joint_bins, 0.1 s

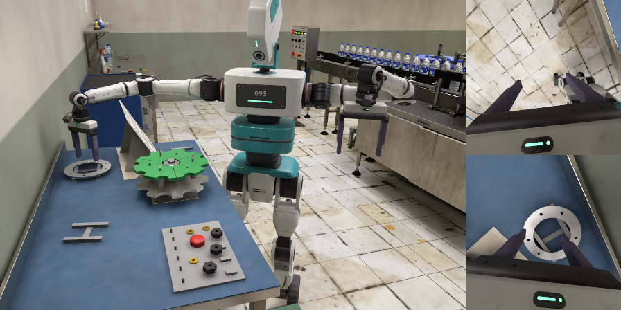R joints 95 93 -100 57 -87 86 -25, 279 -746 91, 0 1 -100, -20 -98 -1, 92. L joints 124 77 -100 113 106 -108 43, 361 378 260, 0 0 -100, 9 -100 0, 118. Torso joints 401. Base. Camera 1577 236 699, -90 -22 -37, -24 97 1

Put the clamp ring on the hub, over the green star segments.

123 127 122 118 136 121 118 183 128 128 128 128 128 128 128 235 128 128 128 128
